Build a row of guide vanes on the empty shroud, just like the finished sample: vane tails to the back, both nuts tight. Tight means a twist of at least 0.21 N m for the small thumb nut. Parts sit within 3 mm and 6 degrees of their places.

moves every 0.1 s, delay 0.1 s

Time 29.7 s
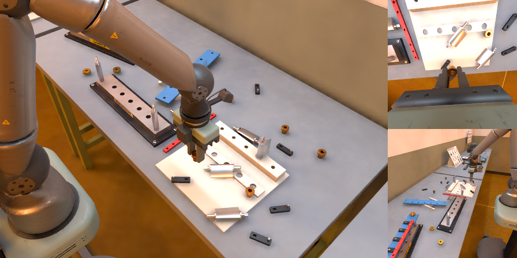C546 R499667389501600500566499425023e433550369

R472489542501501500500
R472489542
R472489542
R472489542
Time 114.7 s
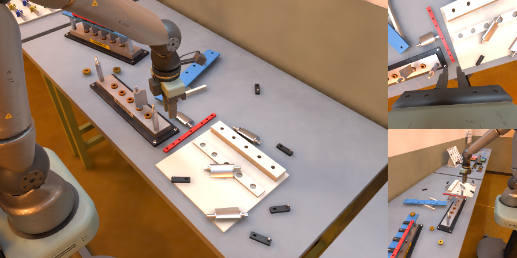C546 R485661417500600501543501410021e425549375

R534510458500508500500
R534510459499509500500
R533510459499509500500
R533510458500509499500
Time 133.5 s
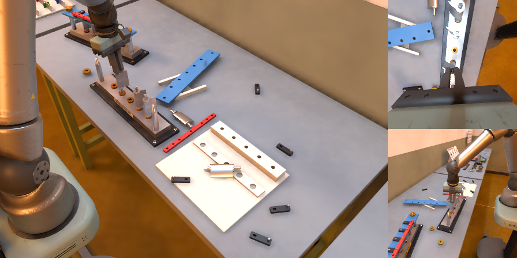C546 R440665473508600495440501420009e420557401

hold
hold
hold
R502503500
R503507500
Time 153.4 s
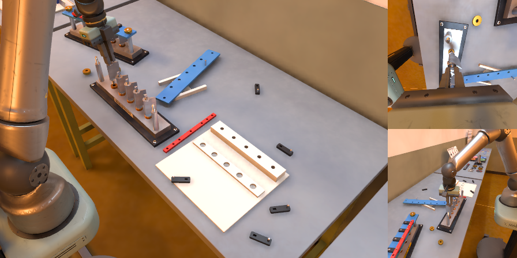C546 R432663482515598490561499580009e427562409

R500501499500499500500
R500502499
R500503500499499500500
R500504500
R500504500
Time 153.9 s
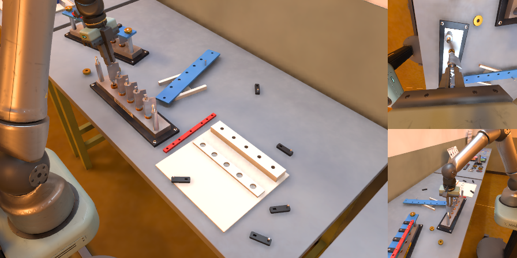C546 R432663482515598489559500580009e427562409

R500503500
R500502500
hold
hold
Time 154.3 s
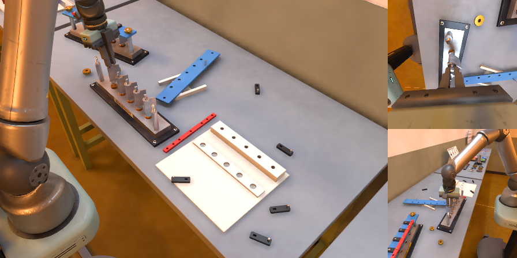C546 R432665482515598489559500581009e427563410

R501504500
R502508500
R502509500
R502508500500500499514
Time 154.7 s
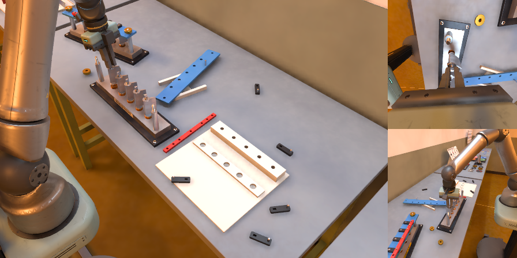C546 R432667482515598489559500581009e428563410

R501506500500500499513
hold
R500500500
hold
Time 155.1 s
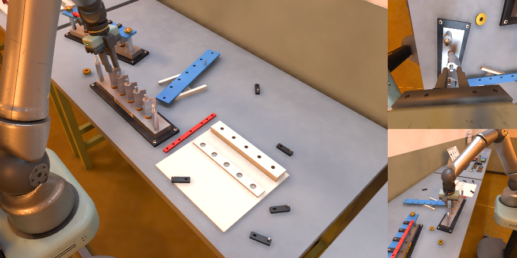C546 R433669482516598489559500580022e428564412

hold
R500492500
R501483501
R505478502501503501500
R512478504501509501540
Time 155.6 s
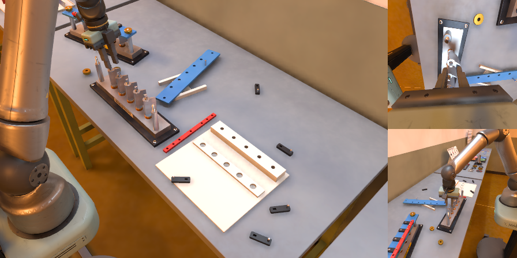C546 R433665482515598489560499580022e428563410

R526489509500518501540
R539503515501527501540
R547511517501531501510
R546511516501531501500
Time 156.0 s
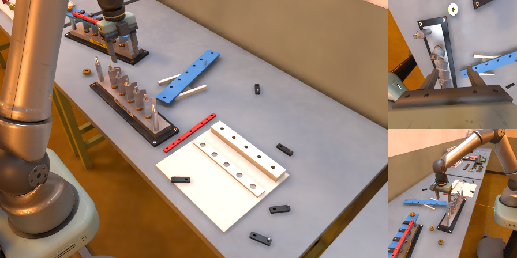C546 R447662487510599487582500557071e431565412

R546512517501531501500
R547512517500531501500
R546512517499531500500
R546512517499531500500
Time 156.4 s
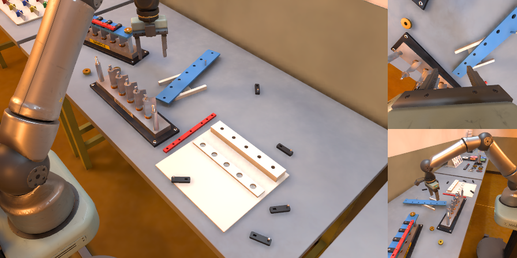C546 R467667495501599484599501512071e441576421

R546511517499531500500
R545512517498531500500
R540514516498527500500
R535517514498523500500
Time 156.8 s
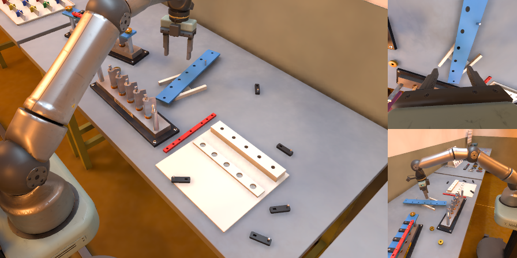C546 R487672502492598482593501464071e451596432

R524518509499516500500
R512519504500508500500
R503512501
hold
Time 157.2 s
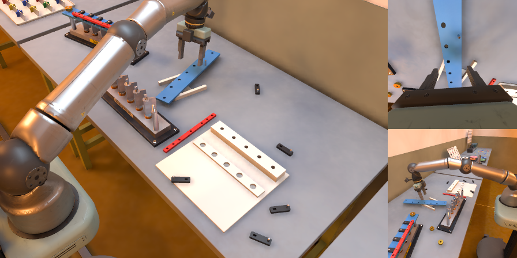C546 R496680505488598483584500446071e457616438

hold
R500499501500500500500
hold
R500501500
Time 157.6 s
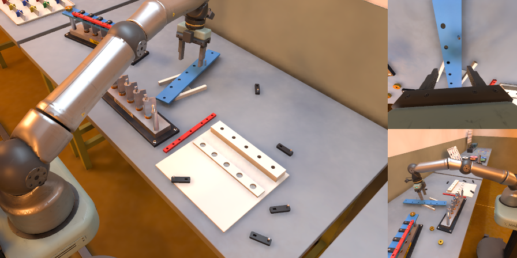C546 R496680506488598483584500446071e457616438

hold
R500500500
hold
R502502502504500497500
R504506505509500494500
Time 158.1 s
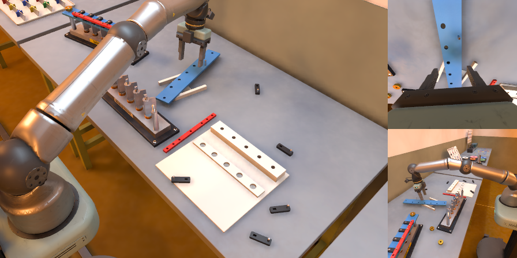C546 R496680506488598483584500446071e457617438

R504512505511500493500
R504520505511500493500
R503521503507500495500
R502517501503500498500
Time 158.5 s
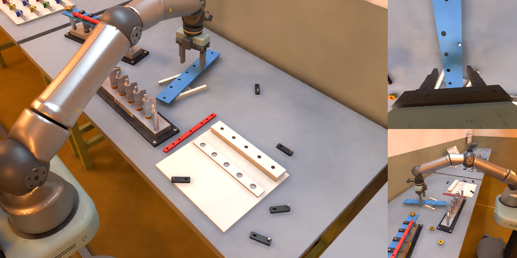C546 R498686508498600497584500446071e456604433

R501515500
R500512500
R500507500
hold
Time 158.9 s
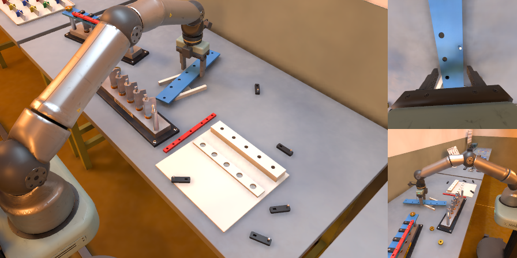C546 R498693508500600500584500446071e457605433

hold
R500500500500500500460
R499500500500500500460
R500500500500500500490
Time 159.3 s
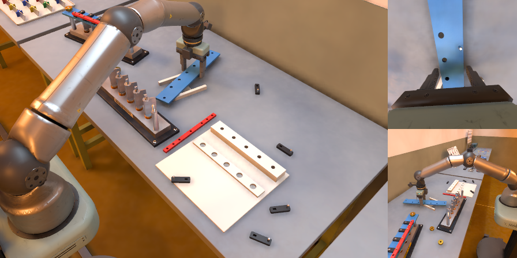C546 R498694508500600500584500446056e457605433

R500500500500500500490
R500500500500500500490
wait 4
R500494500
R500489500
R500485500
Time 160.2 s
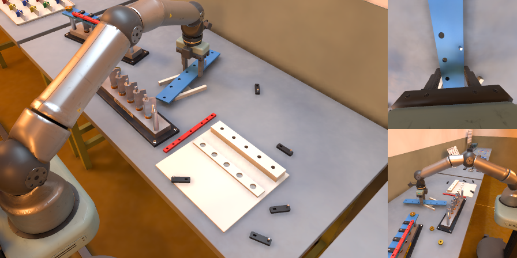C546 R498692508500600500584500446056e456604433

R500485500
R500491500
R500496500
hold
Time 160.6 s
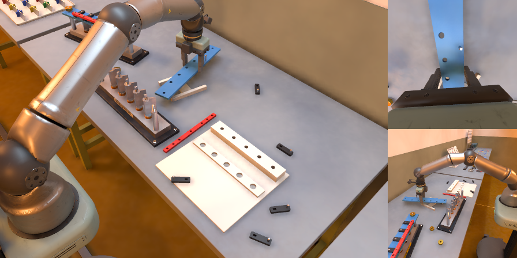C546 R498688508500600500584500446056e456602433

hold
R499490500
R498480499500502500500
R495466495500508500500
R490459489499514500500
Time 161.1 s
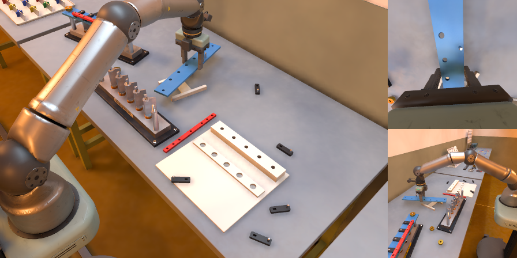C546 R498684508500600500583500445056e455600432

R482459482500524500500
R476465476500533501500
R473471473499537501500
R472476471499539501500
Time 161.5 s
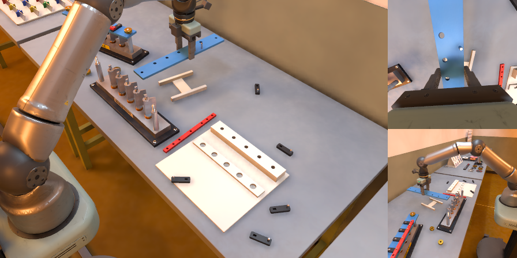C546 R491667500500600501558501418056e447583425

R470478471500540500500
R470478471500540500500
R470479471499540501500
R471480471499540501500
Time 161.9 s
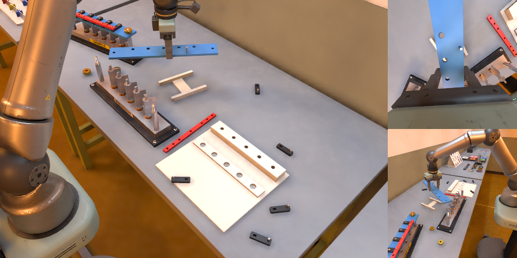C546 R478657488500600501498501400056e434568414

R471484471500540501500
R472491472500538501500
R478508478500530501500
R485522485500521500500
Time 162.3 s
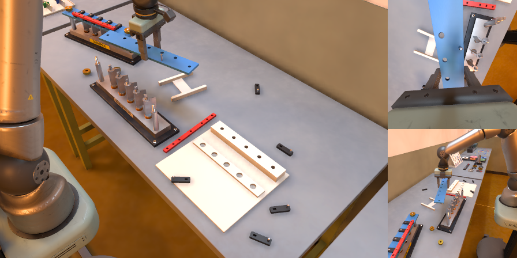C546 R465651475500600501440501420056e423557402

R492524493499511500500
R497519497
R500510500
R500502500
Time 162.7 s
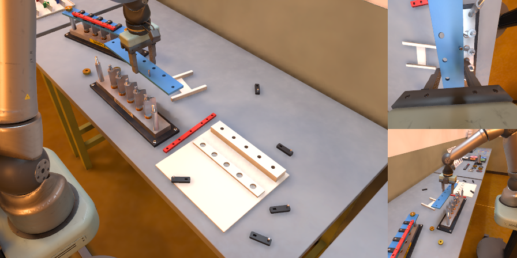C546 R461661470500600500425500434056e421557403

hold
hold
R500499500501500500500
hold
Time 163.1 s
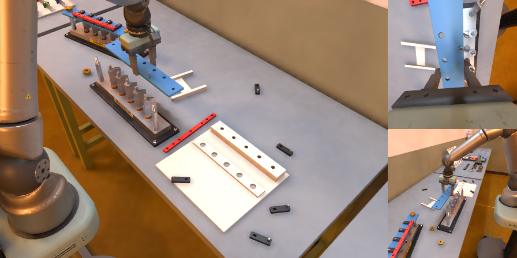C546 R461662470500600500425500434056e421558403

hold
hold
R495498496
R489499491
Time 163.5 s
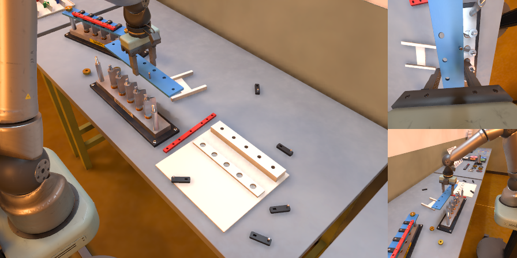C546 R460662470500600501425501434056e421557403

R485499487
R482499484
R481499483499501501500
R481499484
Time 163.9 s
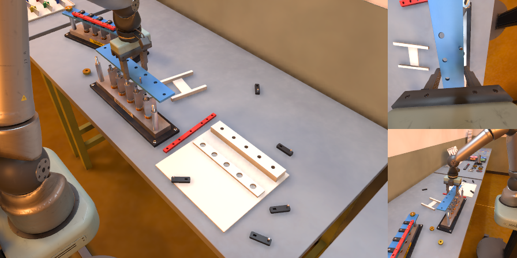C546 R453662464500600501425501434056e418555397

R485499486500500500500
R488499489
R493501494
R498502499
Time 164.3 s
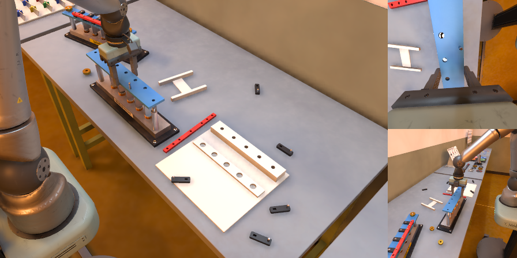C546 R447662459500600500425500434056e415552391

R500502500
R500502500
R500503500
R500504500
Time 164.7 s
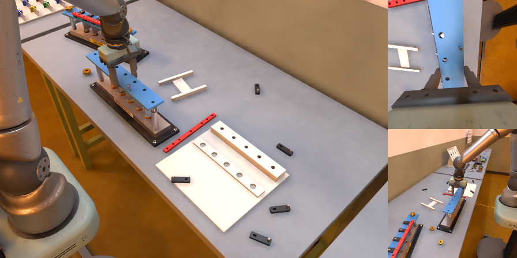C546 R447664459500600500425500434056e415552392

hold
R500500500
hold
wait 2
R502502500
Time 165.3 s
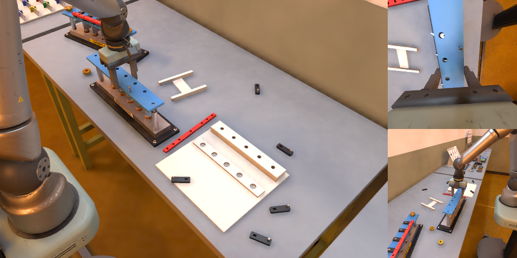C546 R447665458500600500425500434056e416553393

R503506501
R503507501
R503506501
R503505501
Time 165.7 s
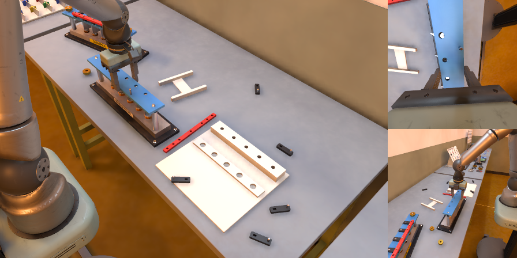C546 R447668459499600500425499434056e416553395

R503505501
R502503500
R501500500
R501499499
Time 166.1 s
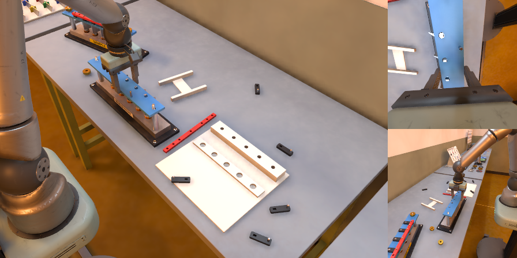C546 R447670459499600500425500434056e417554396

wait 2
R501500499
R501503499499501499514
R501503499499501499512
hold
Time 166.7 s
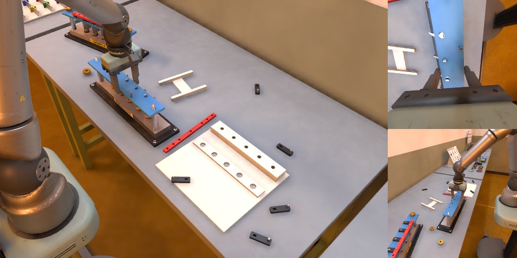C546 R447670458500600500424500434070e416554396

hold
R500500500
hold
hold
R500492500
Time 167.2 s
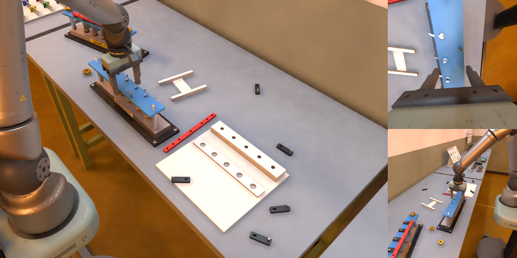C546 R447671458500600500424500435068e416554396

R500484501
R498477504501501500500
R496475511501503501478
R490484526502507501500
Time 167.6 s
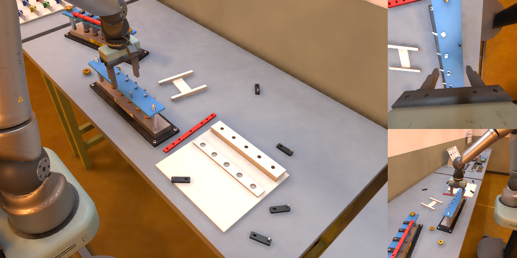C546 R447663460500600501424501436068e415552393

R484495542504511501500
R481501548505512502500
R482502548505512502500
R482502548505513502500
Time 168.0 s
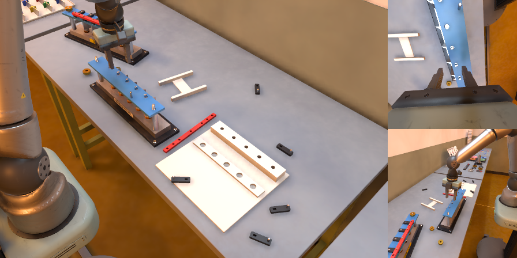C546 R440660478498600507414502449046e414555399

R481503549506513503500
R482503548506513503500
R482505548505512503500
R483513545505511503500
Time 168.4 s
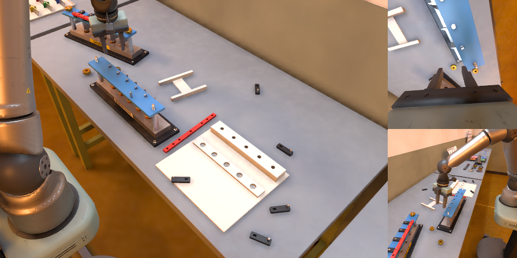C546 R432662500496599514405501468046e412562412

R485524539504510502500
R490536526503507501500
R495543513502504501500
R499536504e505514514
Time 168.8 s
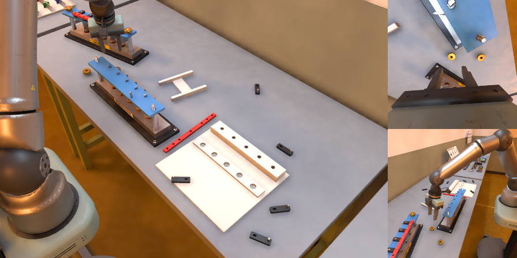C546 R426674514496598519402500480046e409572425

R500525501501500500500e506508508
R501512499
hold
hold
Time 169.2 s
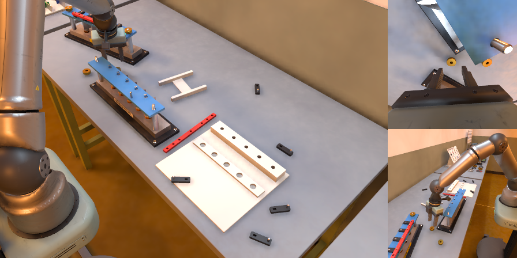C546 R426683514496598520402500481046e411576429

hold
hold
R500508501
R501517502
R501521503
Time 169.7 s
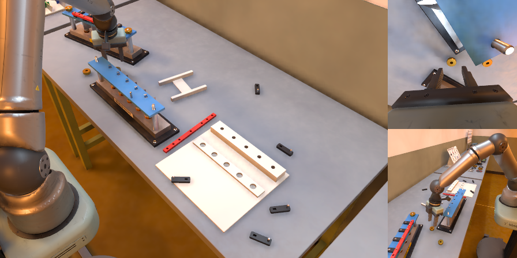C546 R426685515496598520402500481046e411577430

R501520503
R500517503
R500513503
R500506502
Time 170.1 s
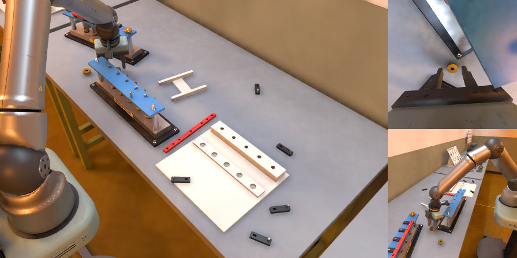C546 R426693516496598520402500480046e412581434

R500502500
hold
R500500500500500500460
R500500500500500500460
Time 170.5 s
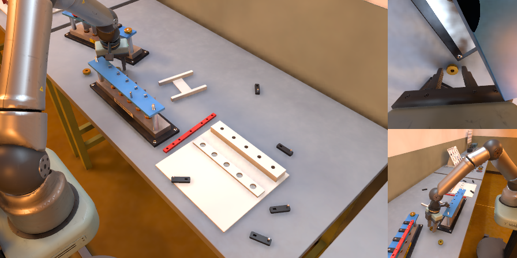C546 R426695516496598520402500481038e412582435

R500500500500500500462
hold
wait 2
R500495500
R500489500
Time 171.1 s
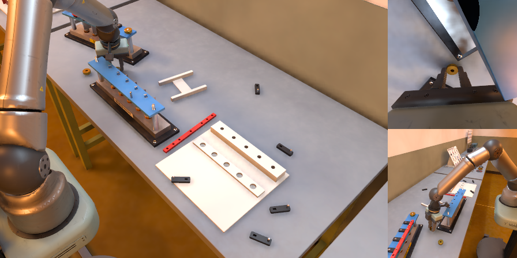C546 R426694516496598520402500481028e412582434

R500487500
R500488500
R500492500
hold
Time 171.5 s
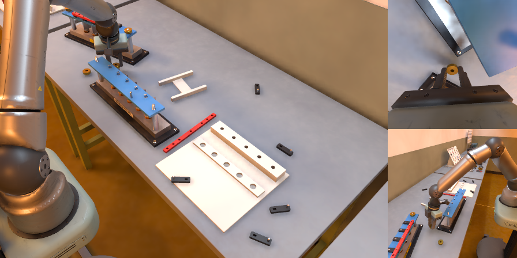C546 R426690516496598520402500481028e411580433

hold
R500491499
R501480498
R504467492
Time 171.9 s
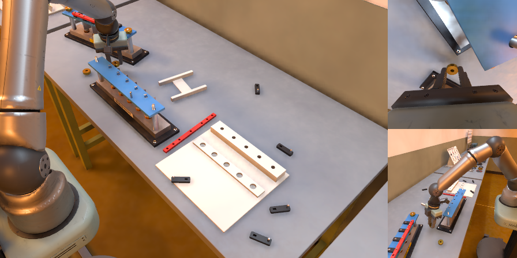C546 R426687516496598520402500481028e411579432

R507459486
R512459475
R517467467
R522477460
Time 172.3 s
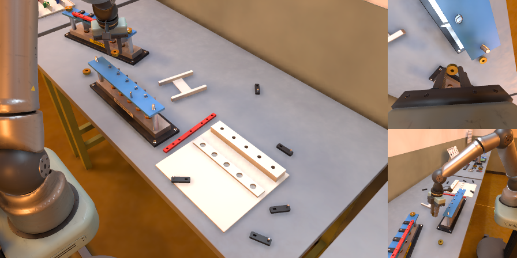C546 R431670508496598521402500480028e411569422

R524486456
R524490454
R524492454499501500500
R524492454
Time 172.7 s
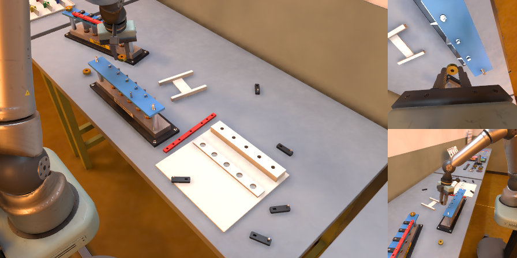C546 R441663488496598521402500481028e415559406

R524492454
R524492454
R524493454
R524493454
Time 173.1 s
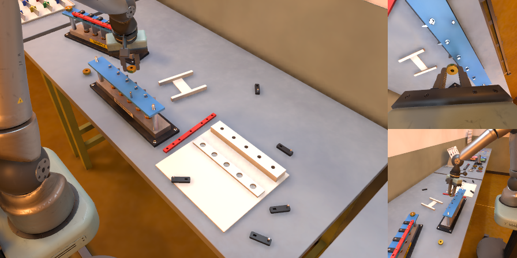C546 R452660467496598521402500481028e417552392

R524492454
R525492454
R524493455
R523497458
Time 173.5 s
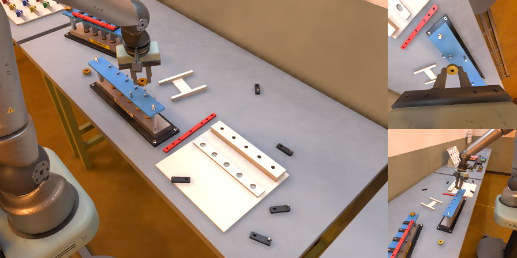C546 R463657447496598521402500481028e417549378

R520502463
R512510476
R505514490
R501510498
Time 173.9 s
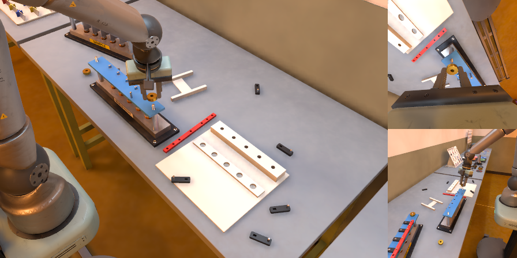C546 R470659433496598520402500481028e418548372

hold
hold
hold
hold
R500500500501501500500
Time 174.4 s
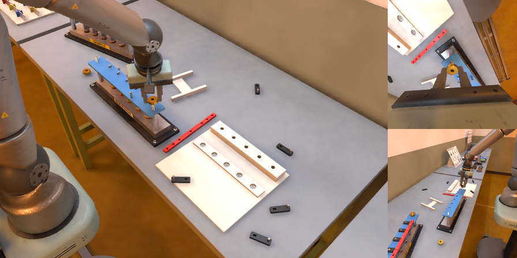C546 R470661433496598520402500481028e418548374

R501502500
R500503499
R500504499
R500504500
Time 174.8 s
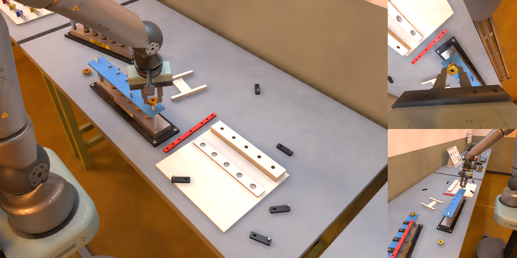C546 R470662433496598521402500482028e419548374

R500504500
hold
R500501500
hold
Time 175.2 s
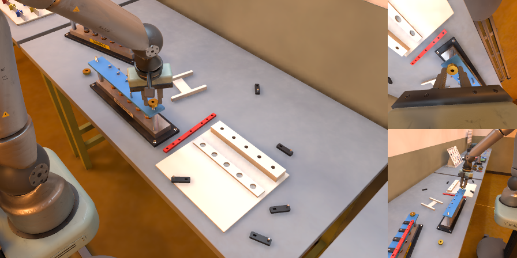C546 R470663433496598521402500482028e419548375

hold
R500502500
R500504500
R500505500
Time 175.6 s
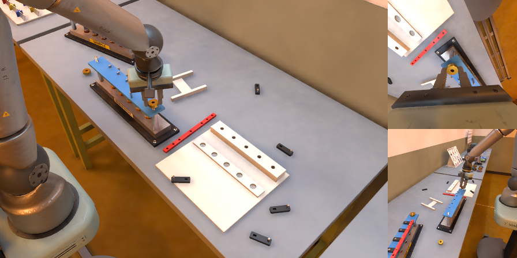C546 R470664433496598521402500482028e419548375

R500505500
R500503500
hold
hold
R500502500500500499514
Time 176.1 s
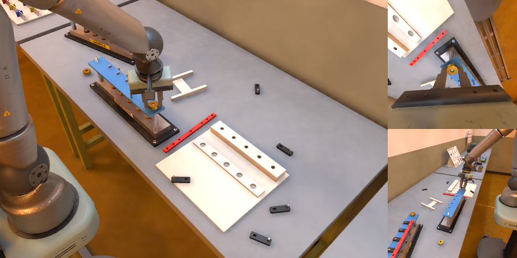C546 R470665433496598521402500482028e420548376

R500502500500500499510
hold
hold
R500500499497500500500
